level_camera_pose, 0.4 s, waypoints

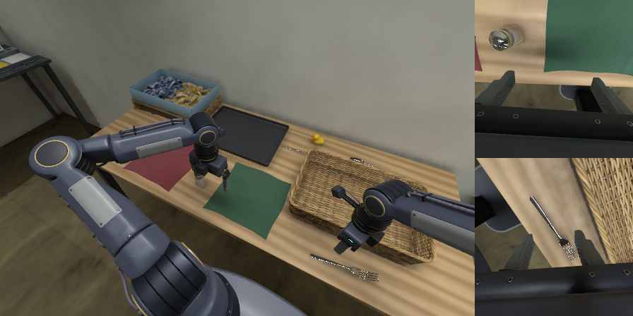R 301 592 220, 0 100 0, 77 0 64, 58. L -89 582 425, 0 100 0, 87 0 -50, 110. Base. Head 30 48. Camera 722, 0 74 67, 100 0 0
R575648305500600500577500564058 L478646356500600500587500450110 B500500500 E500500

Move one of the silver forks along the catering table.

R577657300500600500555500584046 E501500
